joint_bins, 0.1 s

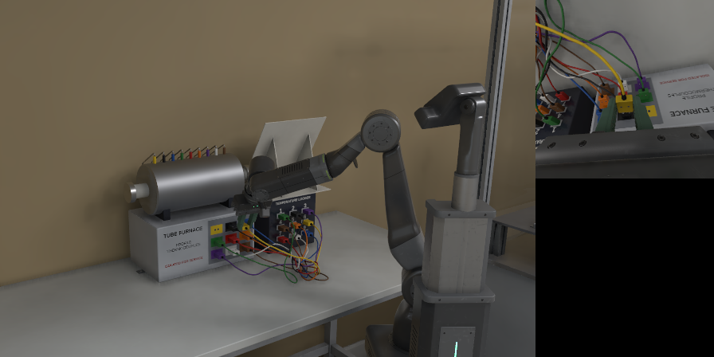R joints -76 25 86 -29 52 64, 330 489 179, 45 21 -87, -44 90 -1, 24. Torso joints 330. Base. Camera -1397 473 781, 97 -3 -25, -3 -100 1

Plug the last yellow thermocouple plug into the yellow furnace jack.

129 136 120 131 124 118 0 128 128 128 128
